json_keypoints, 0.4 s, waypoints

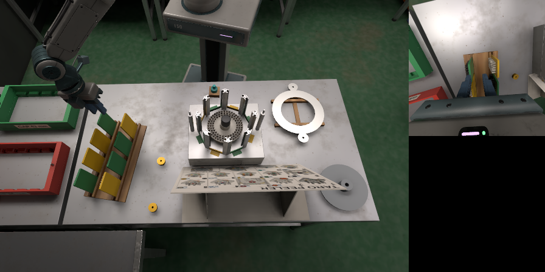R 619 -190 162, -2 14 -99, -14 98 15, 26. Base. Camera 917 294 848, -40 -15 -90, -30 95 -3
{"arm": {"points": [621.7, -207.1, 280.3, 622.0, -212.2, 158.2, 615.6, -167.4, 164.9]}, "base": [0.0, 0.0, 0.000]}

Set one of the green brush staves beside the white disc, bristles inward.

{"arm": {"points": [627.0, -229.0, 268.9, 627.2, -233.4, 146.8, 621.3, -188.5, 153.7]}}
